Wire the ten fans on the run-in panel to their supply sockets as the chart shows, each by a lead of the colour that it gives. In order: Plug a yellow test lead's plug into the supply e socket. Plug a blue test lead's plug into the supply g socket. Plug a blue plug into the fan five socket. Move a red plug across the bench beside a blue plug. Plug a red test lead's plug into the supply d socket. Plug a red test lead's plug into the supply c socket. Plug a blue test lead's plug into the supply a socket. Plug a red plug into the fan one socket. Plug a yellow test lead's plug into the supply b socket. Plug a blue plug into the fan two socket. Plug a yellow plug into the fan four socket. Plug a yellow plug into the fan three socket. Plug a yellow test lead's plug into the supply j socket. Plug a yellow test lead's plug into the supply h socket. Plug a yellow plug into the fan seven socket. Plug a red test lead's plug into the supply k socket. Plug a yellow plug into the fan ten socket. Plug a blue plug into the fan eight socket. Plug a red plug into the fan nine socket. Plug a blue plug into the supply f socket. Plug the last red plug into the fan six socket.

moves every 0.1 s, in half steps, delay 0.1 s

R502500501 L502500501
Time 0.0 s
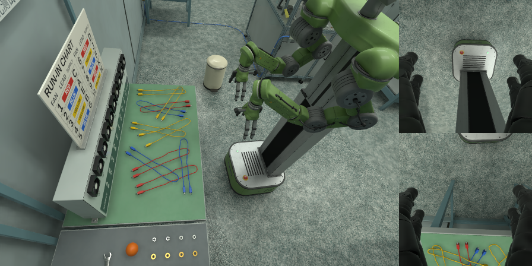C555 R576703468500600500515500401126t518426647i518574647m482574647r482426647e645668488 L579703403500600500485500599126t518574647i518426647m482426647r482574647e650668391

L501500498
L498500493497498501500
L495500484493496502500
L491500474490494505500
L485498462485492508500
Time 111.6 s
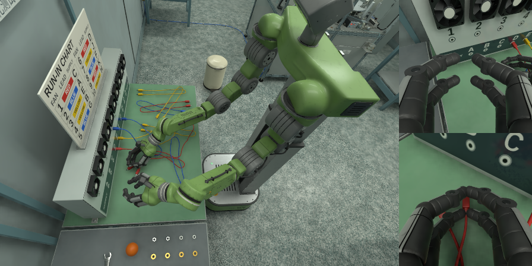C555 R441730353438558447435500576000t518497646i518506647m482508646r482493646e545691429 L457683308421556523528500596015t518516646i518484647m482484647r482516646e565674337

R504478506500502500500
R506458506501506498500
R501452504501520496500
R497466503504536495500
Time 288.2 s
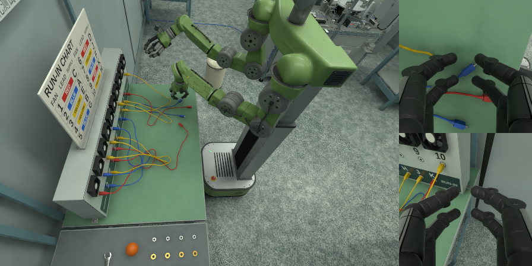C555 R444683511424556467460500592015t518484647i518515647m482516646r482484647e557669496 L492724469501595530597492521022t518519647i518481647m482482647r482517646e554671406

L497494478549544491500
L497498478548538494500i500501500
L497502478545532496500t500499500i500501500
L498504480544530500500
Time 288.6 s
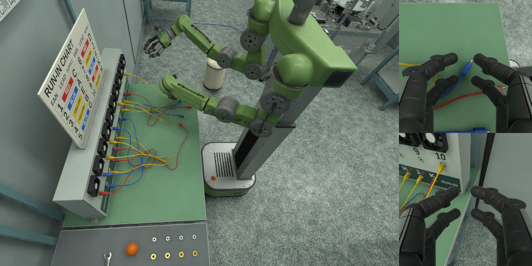C555 R444683511424556467460500592015t518484647i518515647m482516646r482484647e557669496 L491723465523577560597485482020t518518647i518482647m482482647r482517646e548674399

L498506480544526501500
L498508480544524501500
L498508480539520502500
L499506485531514502500
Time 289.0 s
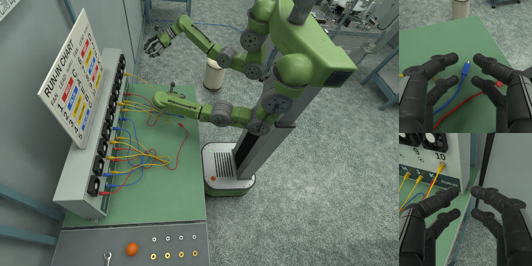C555 R444683511424556467460500592015t518484647i518515647m482516646r482484647e557669496 L490723462535555575592495461019t518517647i518482647m482482647r482517646e541676395

L501504492518508502500
hold
L503498499
hold
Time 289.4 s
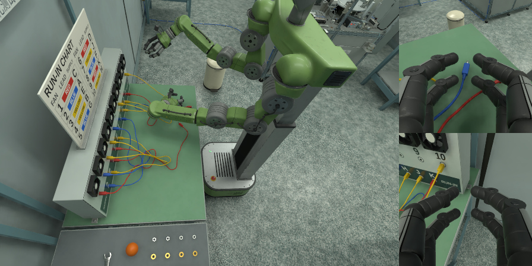C555 R444683511424556467460500592015t518484647i518515647m482516646r482484647e557669496 L490724461539547579590500456019t518517647i518482647m482482647r482517646e539677395

Li500501500m500501500
L503502505495508503500t500496499i500507498m500507498r500494499
L504508514492516504500t500498500i500502500m500502500r500499500
L505512518492518504500t500495498i500508497m500507497r500493497
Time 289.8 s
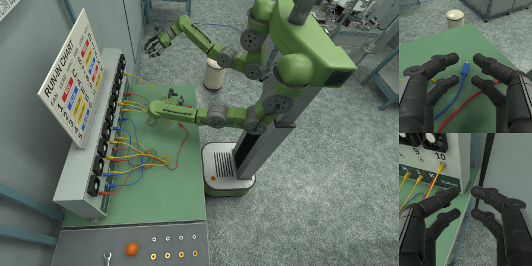C555 R444683510424556467460500592015t518484647i518515647m482516646r482484647e557669496 L490724462541549577588500452014t518516646i518485646m482485646r482515646e537676396

Re497500501 L507518519492516504500t500501501i500498501m500498501r500502501e474502523
Re497500501 L510524516495510503500r500502501e486518517
L511528512t500502501e497518510
L507518504499500502500e501510504
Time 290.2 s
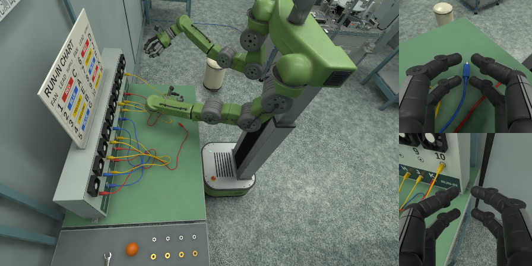C555 R444683511424556467460500592015t518484647i518515647m482516646r482484647e557669496 L491728465548553570583500444013t518515647i518486646m482486646r482514646e534677400

Le499504502
hold
L503502499t500497500i500503500m500503500r500498500
Lt500495500i500506500m500505500r500495500
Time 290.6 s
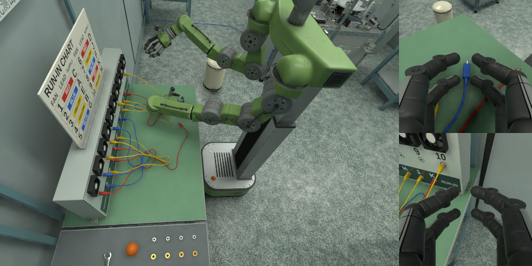C555 R444683511424556467460500592015t518484647i518515647m482516646r482484647e557670496 L492730466547553570583500444015t518516647i518484647m482485647r482515646e534678400

Lt500495500r500495500
Lt500495500i500506500m500505500r500495500
Lt500495500i500506500m500505500r500494500
Lt500495500i500506500m500505500
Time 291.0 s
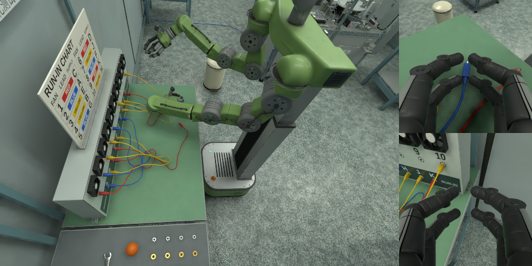C555 R444683511424556467460500592015t518484647i518515647m482516646r482484647e557670496 L492730466547553570583500444004t518510647i518490647m482489647r482512647e534678400

Lt500496500m500503500r500494500
Lt500493496i500512494m500512494r500487494
Lt500489494i500518490m500518491r500482491
Lt500494497i500509495m500509496r500490495
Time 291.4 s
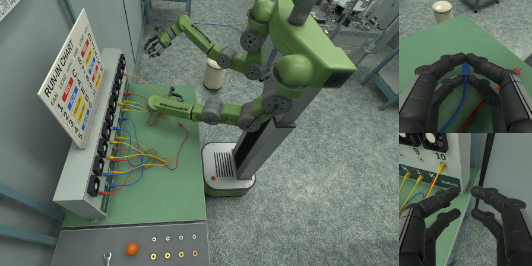C555 R444683510424556467460500592015t518484647i518515647m482516646r482484647e557670496 L492730466547553570583500444000t518506647i518494647m482492647r482510647e534678400

Lt500483492i500524487m500524487r500475487
Lt500472483i500538472m500539473r500460473
Lt500467476i500545462m500545463r500454463
hold
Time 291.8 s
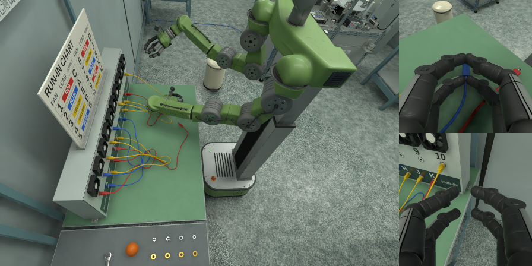C555 R444683511424556467460500592015t518484647i518515647m482516646r482484647e557670496 L492730466547553570583500444000t518504646i518495646m482493646r482509646e534678400

L501488496t500469477
L498460493497496501500
L489436494493486502500
L485430495486470506500
L478430495483456507500
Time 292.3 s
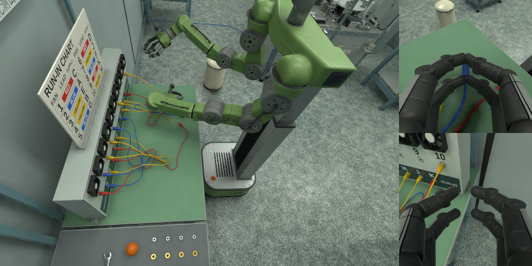C555 R444683511424556467460500592015t518484647i518515647m482516646r482484647e557670496 L490722466542557571587499450000t518504645i518495646m482493646r482509646e539676398

L473434493483448507500
L465442491484444505500
Re497498501 L458448487485442501500e536504493
L455452483487440500500
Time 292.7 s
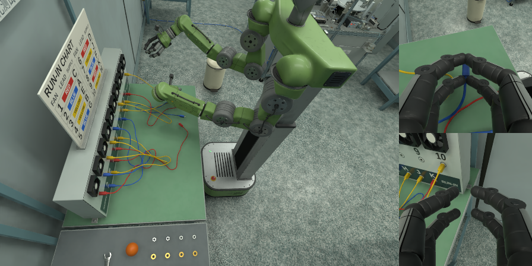C555 R444683511424556467460500592015t518484647i518515647m482516646r482484647e557670496 L482709464510568573599499487000t518504645i518495646m482493646r482508646e550676395

L456454482491440501500
L456456482495440503500
L456456480499438502500
L455462477501438503500
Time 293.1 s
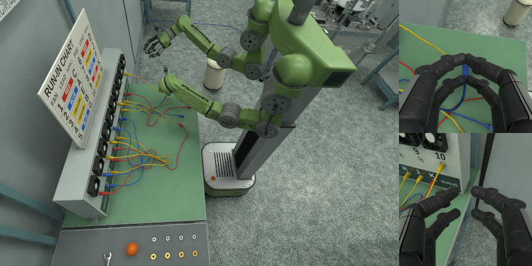C555 R444683511424556467460500592015t518484647i518515647m482516646r482484647e557670496 L471700460479572567595499531000t518504645i518495646m482493646r482508646e555676395

L452472474501438504500
L450482473499438504500
L448488471500438506500
L450490471501438509500
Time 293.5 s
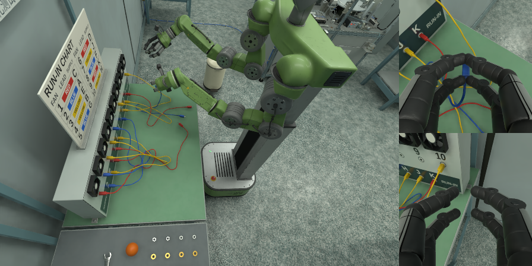C555 R444683511424556467460500592015t518484647i518515647m482516646r482484647e557670496 L459694455451571551572500569000t518504645i518495646m482493646r482508646e558676396

L452494472505440510500
L452494474506444513500
L454498475506448514500
L457504478505454512500
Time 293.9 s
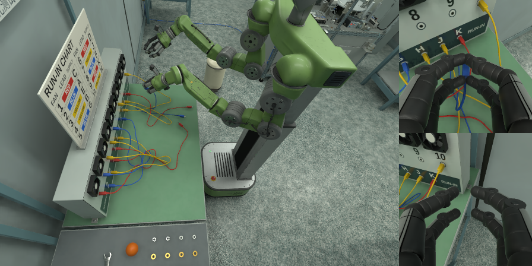C555 R444683511424556467460500592015t518484647i518515647m482516646r482484647e557670496 L449693449431566531542501591000t518504645i518495646m482493646r482508646e558676398

L461508483503462509500
L465510485501466509500
L467512485499468508500
L468512488499472508500
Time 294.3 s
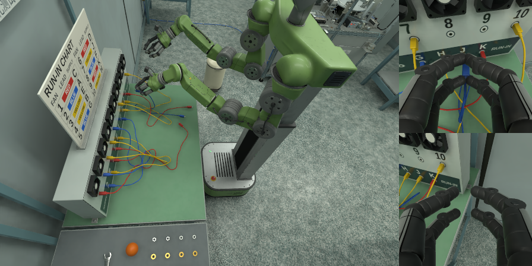C555 R444683511424556467460500592015t518484647i518515647m482516646r482484647e557670496 L440693445420560511513500599000t518504645i518495646m482493646r482508646e555677402

L470510488499474508500
L480508491499480508500
hold
L501500496
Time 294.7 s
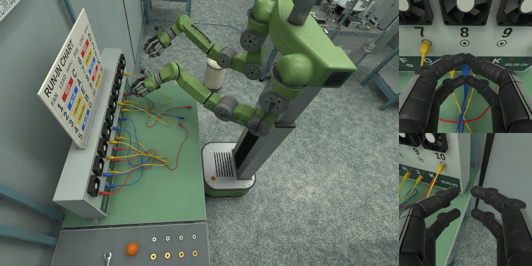C555 R444683511424556467460500592015t518484647i518515647m482516646r482484647e557670496 L433695442416555495494500600000t518504645i518495646m482493646r482508646e550677406

hold
hold
hold
hold
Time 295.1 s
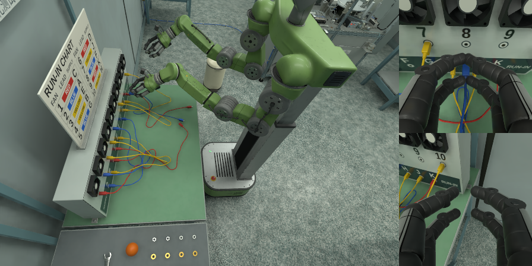C555 R444683511424556467460500592015t518484647i518515647m482516646r482484647e557670496 L433695442416554495494500600000t518504645i518495646m482493646r482508646e550677406

L501502498
hold
hold
hold
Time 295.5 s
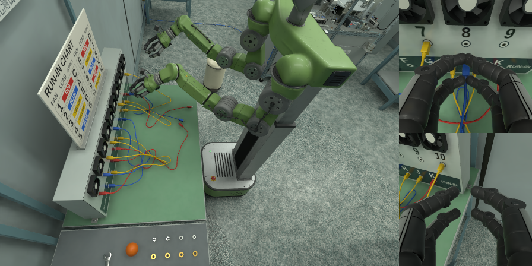C555 R444683511424556467460500592015t518484647i518515647m482516646r482484647e557670496 L433696442416554495494500600000t518504645i518495646m482493646r482508646e550677406

L489498496501500498500
L472498495501500496500
L466498495502498494500
L470500497
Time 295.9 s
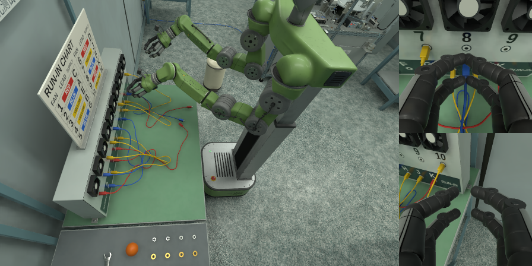C555 R444683511424556467460500592015t518484647i518515647m482516646r482484647e557670496 L428696442418557495493500600000t518504645i518495646m482493646r482508646e546675407

L478498495501500498500
L487498496
L492496498
L490496497
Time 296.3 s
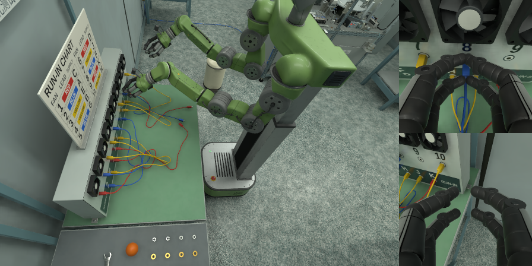C555 R444683511424556467460500592015t518484647i518515647m482516646r482484647e557670496 L424696441418557494493500600000t518504645i518495646m482493646r482508646e542673408

L489498496
L482498496
L477498495
L473498493
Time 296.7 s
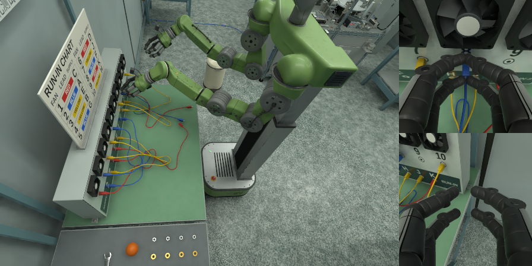C555 R444682511424556467460500592015t518484647i518515647m482516646r482484647e557670496 L422696441419558495493500600000t518504645i518495646m482493646r482508646e541672409

L478500495
hold
L493502496
L501500496
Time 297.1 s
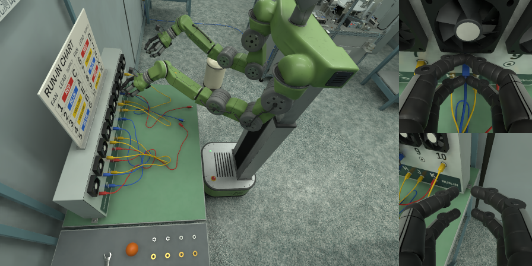C555 R445682511424556467460500592015t518484647i518515647m482516646r482484647e557670496 L421696441419558495494500600000t518504645i518495646m482493646r482508646e539671409

L505502497
L507502498499500502500
hold
L505500497
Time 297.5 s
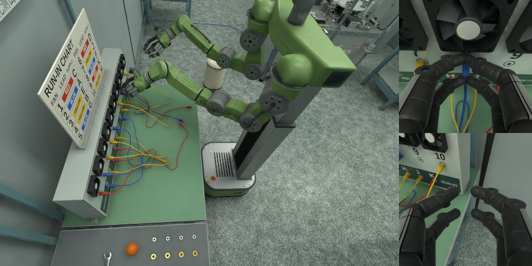C555 R443683511424556467460500592015t518484647i518515647m482516646r482484647e556670496 L422696441418558495494500600000t518504645i518495646m482493646r482508646e540672409

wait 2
Lt500470478i500544463m500544464r500455464
Lt500478486i500535475m500535476r500465476
Lt500496496i500511492m500512492r500487492
Lt500510501i500492500m500494500r500505500
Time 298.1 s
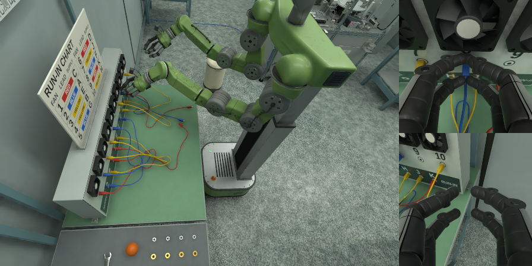C555 R444683511424556467460500592015t518484647i518515647m482516646r482484647e557670496 L422696441418557495494500600000t518504645i518495646m482493646r482508646e541672409

Lt500511501i500490500m500491500r500508500
Lm500490501r500508501
Li500494501m500493501
Lm500498500r500502500
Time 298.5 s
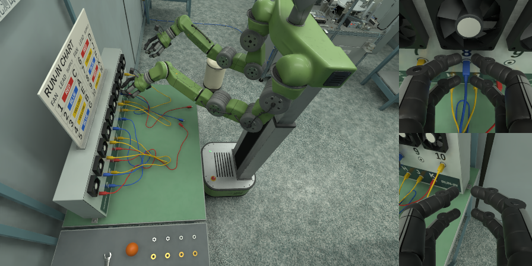C555 R444683511424556467460500592015t518484647i518515647m482516646r482484647e557670496 L422696441418557495494500600014t518515647i518486646m482484646r482516647e541672409

L505496497r500499500
L524488497m500501500r500499500
L546476494
L564460478501500503500
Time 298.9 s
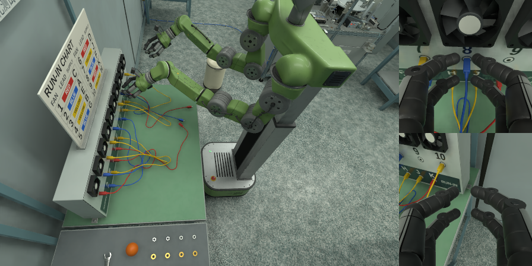C555 R444683511424556467460500592015t518484647i518515647m482516646r482484647e557670496 L426694441418558495494500600015t518516647i518485646m482484646r482516647e544673407

L572450460501500504500
L565452456498498506500
L548464461499498504500
L526480477
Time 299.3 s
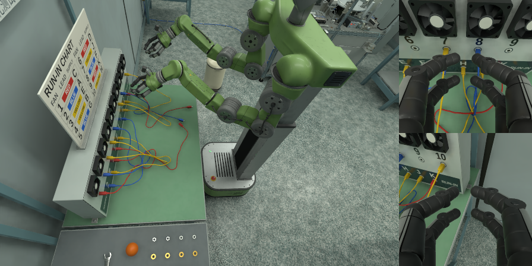C555 R444683510424556467460500592015t518484647i518515647m482516646r482484647e557670496 L438686434416555495494500600015t518516647i518485646m482484646r482516647e553676402

hold
hold
hold
hold
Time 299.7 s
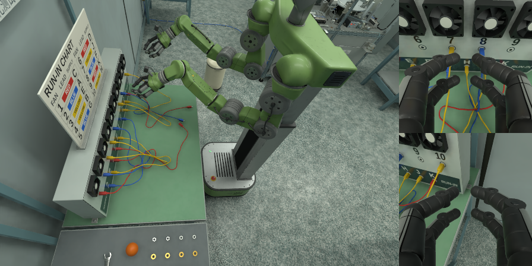C555 R444683511424556467460500592015t518484647i518515647m482516646r482484647e557670496 L440684432417555494493500600015t518516647i518485646m482484646r482516647e556676401

hold
L505496497
L505496497
hold
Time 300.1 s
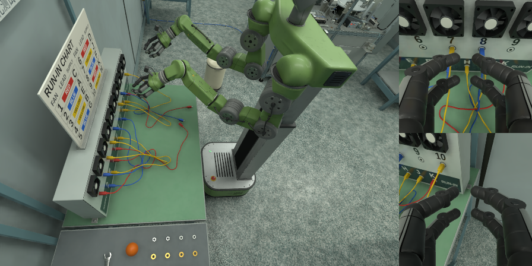C555 R444683511424556467460500592015t518484647i518515647m482516646r482484647e557670496 L440684432417555494493500600015t518516647i518485646m482484646r482516647e556676401

hold
L513506506485512493500t500503500i500497500m500497500r500503500
L527516513468524483500i500496500
L541524522455536475500m500497500r500503500
L550530527448544471500
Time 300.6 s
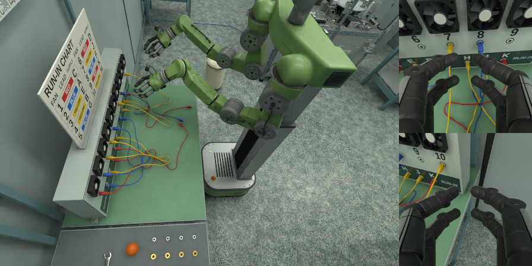C555 R444683511424556467460500592015t518484647i518515647m482516646r482484647e557670496 L444686434420560495505516599020t518518647i518482646m482482647r482518647e557675401

L553536530445550468500
L556538528446554466500
L557538527450558465500
L559538525454560466500
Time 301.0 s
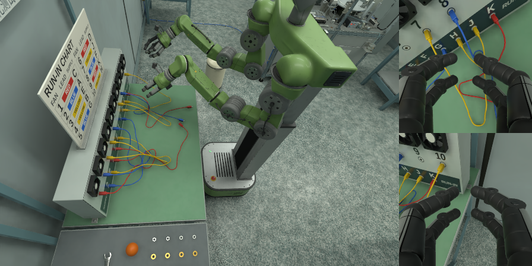C555 R444683511424556467460500592015t518484647i518515647m482516646r482484647e557670496 L456695441434575495546545576022t518519647i518481646m482481647r482519647e558672403

L561538526459564466500
Re498498499 L562538524460566466500e494504511
L564538523464568468500e494508511
L565536521469568467500
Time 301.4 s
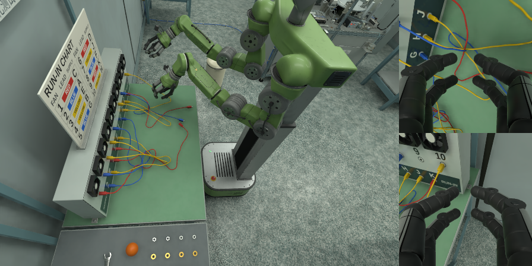C555 R444683511424556467460500592015t518484647i518515647m482516646r482484647e557669496 L469704447452588497583547530022t518519647i518481646m482481647r482519647e558672405

L563536518473570466500
L564534516475574467500
L565534514479576468500
L565534514483576467500
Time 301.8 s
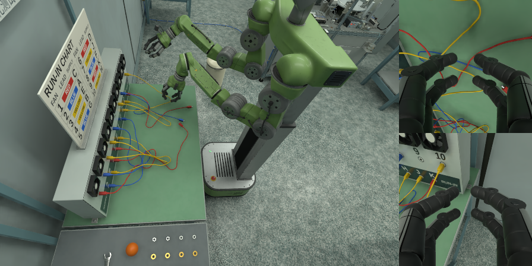C555 R444683511424556467460500592015t518484647i518515647m482516646r482484647e557669496 L481710450470595498594530481022t518519647i518481646m482481647r482519647e559672406

L565532513487576469500
L563530512491576468500
L562530509498576468500
L560530509502576469500
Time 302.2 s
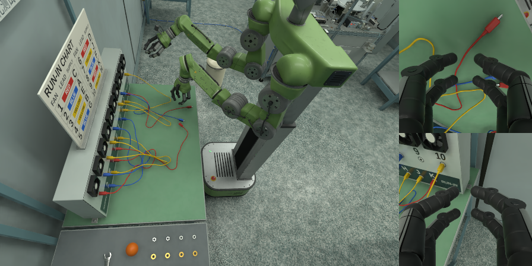C555 R444683511424556467460500592015t518484647i518515647m482516646r482484647e557669496 L496719454494600499567504426022t518519647i518481646m482481647r482519647e559671406

L558528508505576470500
L554528507507574471500
L545522504508560475500
L533518502508544482500
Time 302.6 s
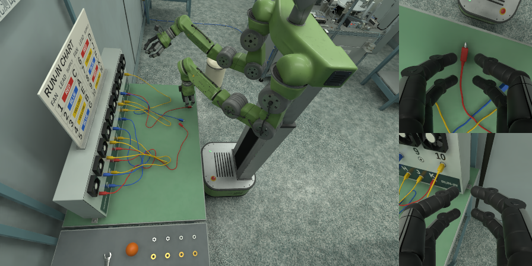C555 R444683511424556467460500592015t518484647i518515647m482516646r482484647e557669496 L507724455512599500525498403022t518519647i518481646m482481647r482519647e559671406

L518510502506524489500
hold
hold
L503498497500500500500
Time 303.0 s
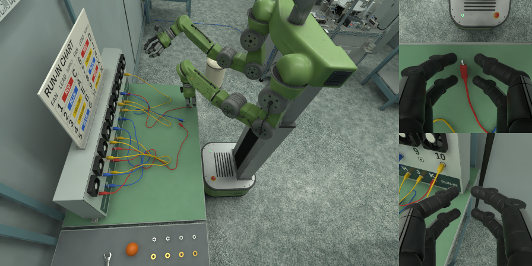C555 R444683511424556467460500592015t518484647i518515647m482516646r482484647e557669496 L512726456521598501504500400022t518519647i518481646m482481647r482519647e558672407

L503500499500498500500
L505508504500484500500
L506516508500472500500
L504528506502476501500
L504536501
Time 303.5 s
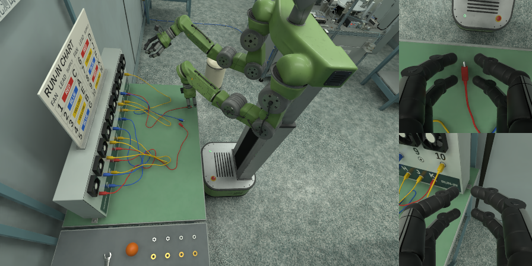C555 R444683511424556467460500592015t518484647i518515647m482516646r482484647e557669496 L512729457521598503516500401022t518519647i518481646m482481647r482519647e559673406

L503526499
hold
hold
L503504497500500500500t500495500i500505500m500504500r500496500
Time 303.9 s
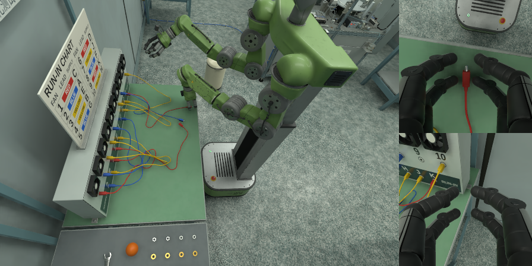C555 R444683511424556467460500592015t518484647i518515647m482516646r482484647e557669496 L512733458520598504519500402022t518519647i518481646m482482646r482519646e559675406

hold
Lt500495500
Lt500495500i500505500m500504501r500496501
Li500505500m500504501
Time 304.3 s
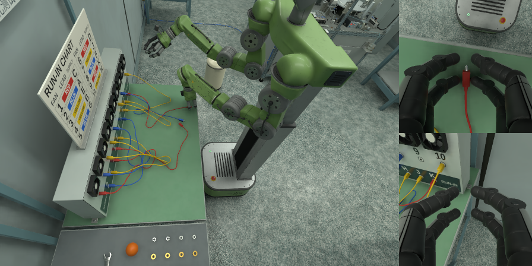C555 R444683511424556467460500592015t518484647i518515647m482516646r482484647e557669496 L512733458520598504519501402012t518513647i518485646m482485646r482515646e560675406

L503504497t500498500m500504500r500496500
Lt500498499i500503499m500503499r500497499
Lt500493497i500508496m500509496r500491496
Lt500501500i500500501m500503500r500497500
